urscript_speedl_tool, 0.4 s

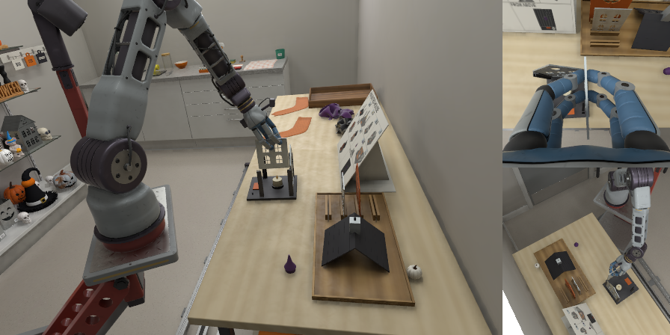R 23 471 1066, 49 86 -11, -16 -4 -99, 0, tips 18 -7 146, 18 6 146, -18 6 146, -18 -7 146. Base. Camera 702, -6 46 89, 99 12 0

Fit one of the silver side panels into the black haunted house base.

speedl(in_tool([-0.013, -0.001, 0.022, 0.02, -0.01, 0.01]), a=5)
rq_move(255)
set_thumb([0.000, 0.000, 0.000])
set_index([0.000, 0.000, 0.000])
set_middle([0.000, 0.000, 0.000])
set_ring([0.000, 0.000, 0.000])
set_base([0.000, 0.000, 0.000])
